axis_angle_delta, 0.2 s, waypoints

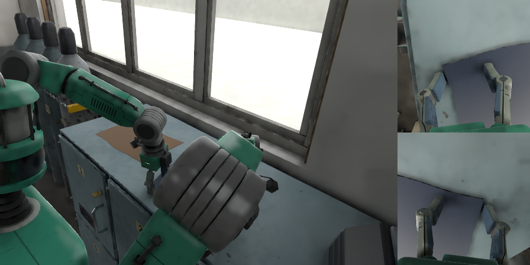R 476 -271 1095, 13 3 -99, -96 -26 -13, 65. L 412 -24 1095, 13 4 -99, 96 26 13, 66. Base. Camera -46 -560 1649, 68 57 -47, 66 -75 4

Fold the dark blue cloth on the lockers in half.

right position: 1.1 0.3 0.3; rotation: 0.85 -0.53 -0.03 0.6; gripper: 6.2
left position: 1.1 0.2 0.3; rotation: -0.27 -0.24 0.93 0.7; gripper: 6.2
base: 0.1 0.0 0.1
